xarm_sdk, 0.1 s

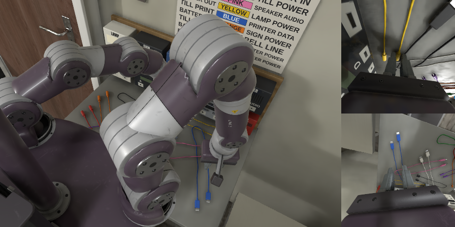R 269 -284 210, 13 6 -99, -42 91 0, 24. L 512 34 21, 13 37 -92, -99 -1 -14, 16. Base. Camera -130 -312 896, 57 26 -78, 48 -87 6
right.set_servo_cartesian([269.1, -283.5, 209.7, 180.0, 8.2, -154.9])
right.set_gripper_position(217)
left.set_servo_cartesian([511.8, 34.5, 21.2, -171.3, 21.5, -86.5])
left.set_gripper_position(147)
base.move(0.0, 0.0, 0.0)

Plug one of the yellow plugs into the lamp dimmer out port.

right.set_servo_cartesian([269.1, -283.5, 209.6, 180.0, 8.2, -154.9])
left.set_servo_cartesian([512.3, 34.7, 17.3, -170.9, 21.6, -86.0])
left.set_gripper_position(13)
base.move(0.2, -0.1, 0.0)
